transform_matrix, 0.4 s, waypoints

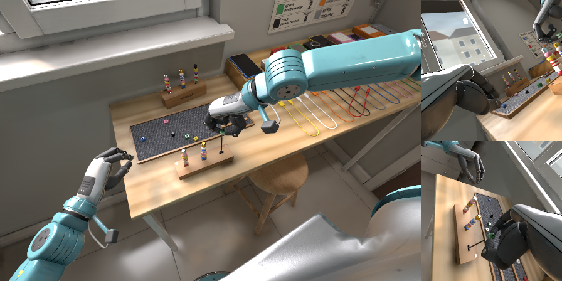R 444 -228 105, 0 0 -100, 77 64 0, 2, tips 18 34 106, 19 58 108, 7 44 65. L 519 21 55, 50 -64 -59, -54 30 -79, 2, tips 15 -38 124, 21 -55 125, 4 -56 125. Base. Camera 166 -36 522, 52 -29 -80, -49 -87 0
right matrix: -0.639 0.769 0.002 0.444 0.769 0.639 0.003 -0.228 0.001 0.003 -1.000 0.105; gripper: 0.002; thumb: 0.018 0.034 0.106; index: 0.019 0.058 0.108; middle: 0.007 0.044 0.065
left matrix: -0.680 -0.541 0.495 0.519 -0.706 0.302 -0.640 0.021 0.197 -0.785 -0.587 0.055; gripper: 0.002; thumb: 0.015 -0.038 0.124; index: 0.021 -0.055 0.125; middle: 0.004 -0.056 0.125
base: 0.000 0.000 0.000

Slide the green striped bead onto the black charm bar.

right matrix: -0.640 0.768 0.000 0.445 0.768 0.640 0.003 -0.228 0.002 0.002 -1.000 0.099; gripper: 0.001; thumb: 0.018 0.037 0.105; index: 0.019 0.055 0.106; middle: 0.007 0.044 0.066
left index: 0.021 -0.056 0.125; middle: 0.004 -0.055 0.125
base: 0.000 0.001 0.000
